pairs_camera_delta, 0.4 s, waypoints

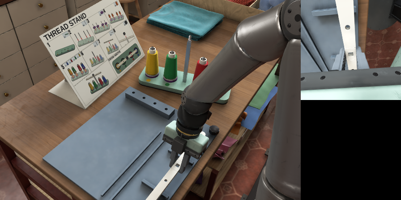R 78 186 812, -16 85 50, 81 41 -42, 22. Base. Camera 762, 1 -73 -68

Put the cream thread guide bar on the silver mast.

position x=+17 y=-148 z=+36 rotation rx=-0.4 ry=+16.8 rz=+15.8 grip=-22 | base forward=+0 left=+0 turn_left=+0.0
